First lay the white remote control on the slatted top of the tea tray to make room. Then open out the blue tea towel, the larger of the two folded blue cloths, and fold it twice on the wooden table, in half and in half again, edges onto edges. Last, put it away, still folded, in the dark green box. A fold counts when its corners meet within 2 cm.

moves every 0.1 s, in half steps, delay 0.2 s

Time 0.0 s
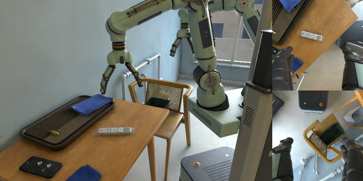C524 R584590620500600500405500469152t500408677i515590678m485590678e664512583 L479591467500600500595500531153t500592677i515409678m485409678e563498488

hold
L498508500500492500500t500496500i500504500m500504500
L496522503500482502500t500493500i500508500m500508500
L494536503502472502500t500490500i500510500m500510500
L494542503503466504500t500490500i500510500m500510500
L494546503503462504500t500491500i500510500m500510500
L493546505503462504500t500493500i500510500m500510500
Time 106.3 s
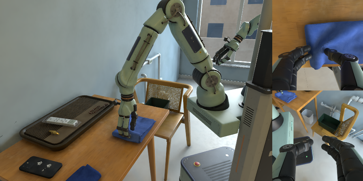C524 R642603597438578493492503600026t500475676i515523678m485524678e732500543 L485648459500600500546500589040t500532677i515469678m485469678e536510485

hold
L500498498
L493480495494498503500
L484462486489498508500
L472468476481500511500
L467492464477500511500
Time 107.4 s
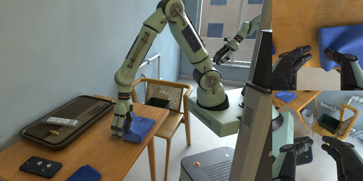C524 R642603597438578493492503600026t500475676i515523678m485524678e732500543 L478647453493599485544517588040t500532677i515469678m485469678e536510486

L520502530
L520500530
L520500528
L515500520
hold
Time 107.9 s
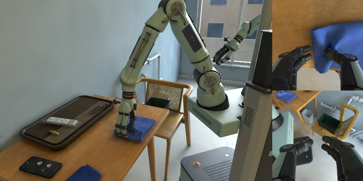C524 R642603597438578493492503600026t500475676i515523678m485524678e732500543 L483648460492599485544517588040t500532677i515469678m485469678e538509488

hold
hold
L492500489
L485500478
L480500470
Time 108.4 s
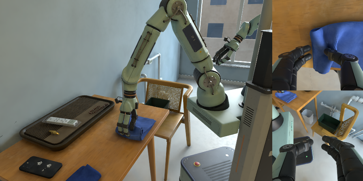C524 R642603597438578493492503600026t500475676i515523678m485524678e732500543 L484648461492599485544517588040t500532677i515469678m485469678e539508488

L480500470
L484500472
L485498476498500500500
L490498483
hold
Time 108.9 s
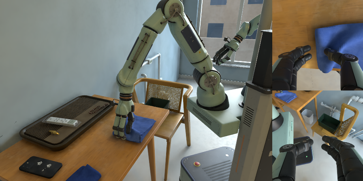C524 R642603597438578493492503600026t500475676i515523678m485524678e732500543 L479648454492599485544517588040t500532677i515469678m485469678e536510487

hold
hold
hold
L502474502
L507452507
L531456532
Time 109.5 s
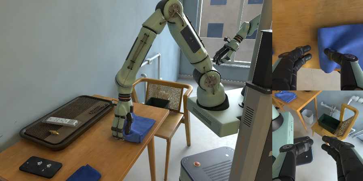C524 R642603597438578493492503600026t500475676i515523678m485524678e732500543 L479647453492598484545518588040t500532677i515469678m485469678e537510487

L557480559498502500500
L571494577496502503500
L576496584
L576498582498500500500
L571502575e546484510
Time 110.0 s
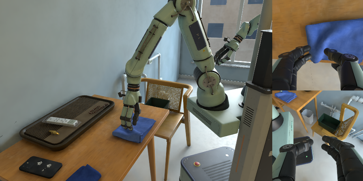C524 R642603597438578493492503600026t500475676i515523678m485524678e732500543 L493640468490598483545520587040t500532677i515469678m485469678e553502488

L555516561500498498500
L538530543499498496500
L520538526501498494500
L508538511
L502528512501500496500
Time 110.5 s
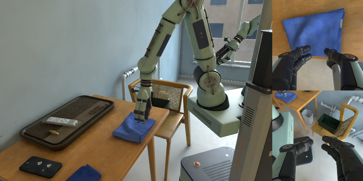C524 R642603597438578493492503600026t500475676i515523678m485524678e732500543 L505644481491598481545521587040t500532677i515469678m485469678e557500489

L502516518
L501508522500500498500
L503502522t500501500
L502500514
Lt500502500
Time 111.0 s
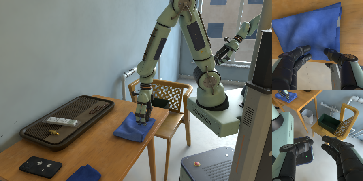C524 R642603597438578493492503600026t500475676i515523678m485524678e732500543 L506650485494598481545519587039t500531677i515469678m485469678e550502490

hold
Lt500502500
hold
L498486498t500503501
L495462497
L486452484504498499500
L471464464510496497500t500499500
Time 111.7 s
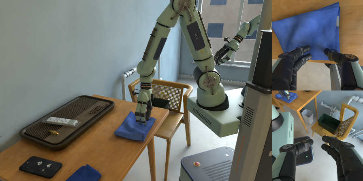C524 R642603597438578493492503600026t500475676i515523678m485524678e732500543 L506648486494598482545519587041t500533677i515469678m485469678e554501490

L456480447514494496500
L447490439516494496500
L445494437516494496500
L447500437516496496500
L450512442514496496500
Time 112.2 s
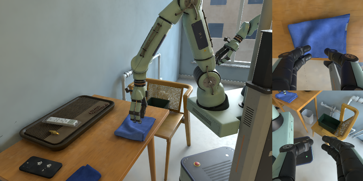C524 R642603597438578493492503600026t500475676i515523678m485524678e732500543 L498641477497599490542510590041t500533677i515469678m485469678e554501488

L457524451510498499500
L471536466
L483534478
L493520491
hold
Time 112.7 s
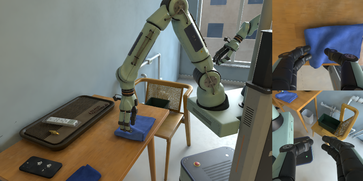C524 R642603597438578493492503600026t500475676i515523678m485524678e732500543 L486645464500600500539500592041t500533677i515469678m485469678e539508487

hold
hold
L498506500t500498500i500502500m500501500
L496514501t500497499i500502499
L496512501t500494498i500504499m500504499
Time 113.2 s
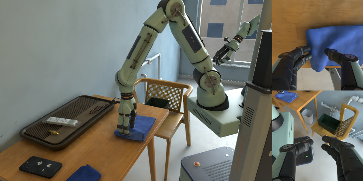C524 R642603597438578493492503600026t500475676i515523678m485524678e732500543 L485647463500600500539500592041t500532677i515469678m485469678e537510486

Lt500499500i500501500m500501500
Lt500498500i500502500m500502500
Lt500495499i500504499m500504499
Lt500495499m500503499
L500502500t500498500i500502500m500501500
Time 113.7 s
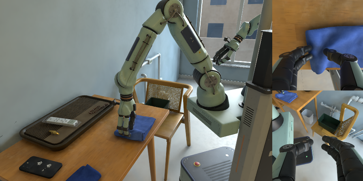C524 R642603597438578493492503600026t500475676i515523678m485524678e732500543 L484649463500600500539500592034t500528676i515472678m485472678e535511486

L500506500
L500512500t500501501
L500512500
L500512500
L500512500500498500500t500501500
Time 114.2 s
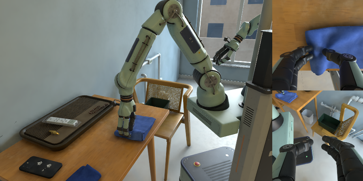C524 R642603597438578493492503600026t500475676i515523678m485524678e732500543 L484651463500600500540500592029t500525676i515475678m485474677e534512486

L500500500500500500500
hold
hold
hold
hold
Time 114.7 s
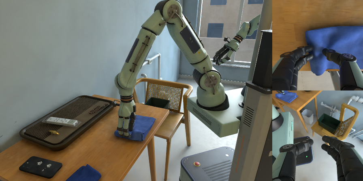C524 R642603597438578493492503600026t500475676i515523678m485524678e732500543 L484651462500600500540500592029t500526676i515475677m485474677e534512486

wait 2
Lt500498500i500502500m500502500
L500502502500498500500t500494498i500505499m500505499
L500504502t500492498i500507499m500507499
Lt500492498
Lt500494499i500505499m500505499
Lt500495499i500505499m500504499
Lt500496499m500504499
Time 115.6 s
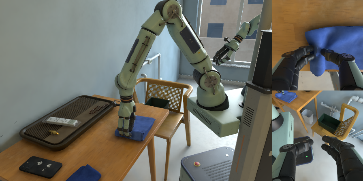C524 R642603597438578493492503600026t500475676i515523678m485524678e732500543 L484651463500600500539500592017t500520674i515480677m485479677e534512486

Lt500496499i500504499m500504499
L500504500t500496499
Li500503500m500503500
Li500503500m500503500
Li500504500
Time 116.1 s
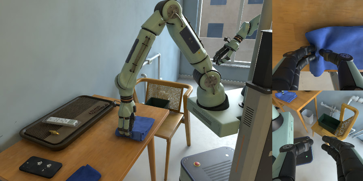C524 R642603597438578493492503600026t500475676i515523678m485524678e732500543 L484652463500600500539500592009t500515674i515484676m485484676e534512486

Lt500496499i500504499m500503499
Lm500503499
hold
Lt500496499i500504499
Lm500503499
L502496502
L503474508t500496499
L504446516500502498500m500503500
L503424524t500496499i500504499m500503500
L504414530500504500500t500495499m500504500
